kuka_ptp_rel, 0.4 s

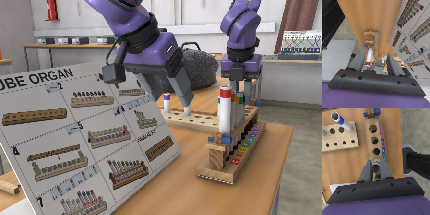R joints 111 24 48 125 63 83 155, 347 -141 144, 3 -30 -95, -99 -10 0, 24. L joints 111 76 53 126 -47 -62 -46, 380 180 216, -7 -57 -82, 99 -11 0, 62. Torso joints 814. Base. Camera 117 603 330, 54 -80 -27, -83 -55 -2

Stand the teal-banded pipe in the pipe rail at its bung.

R: PTP_REL {A1 -0.92, A2 -0.28, A3 -0.44, A4 -0.74, A5 -0.56, A6 -0.54, A7 0.21}
R: GRIP(0.1)
L: PTP_REL {A1 -0.07, A2 -0.30, A3 0.04, A4 -0.26, A5 0.17, A6 0.05, A7 -0.07}
